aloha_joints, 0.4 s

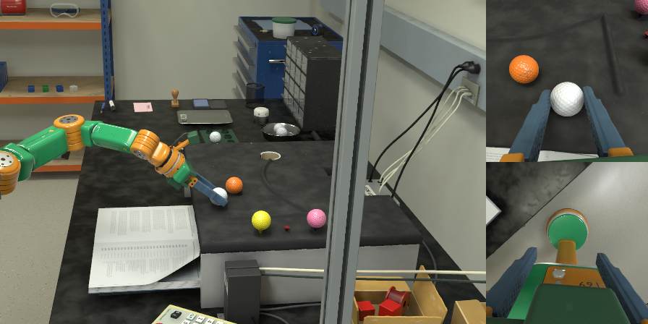R joints 139 -3 -73 68 -45 115 -90, 227 28 179, 0 0 -100, 0 -100 0, 80. L joints 65 105 -64 97 -123 58 56, 346 586 25, 48 60 -64, 79 -62 0, 41. Torso joints 711. Camera 1220 -533 702, -54 75 -38, 80 60 3
[1.137, 1.840, -1.115, 1.685, -2.150, 1.006, 0.982, 0.52, 2.421, -0.049, -1.267, 1.192, -0.788, 2.013, -1.579, 1.00, 0.711]

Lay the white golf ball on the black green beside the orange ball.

[1.131, 1.838, -1.127, 1.680, -2.156, 0.991, 0.990, 0.48, 2.421, -0.050, -1.268, 1.191, -0.788, 2.013, -1.579, 1.00, 0.711]
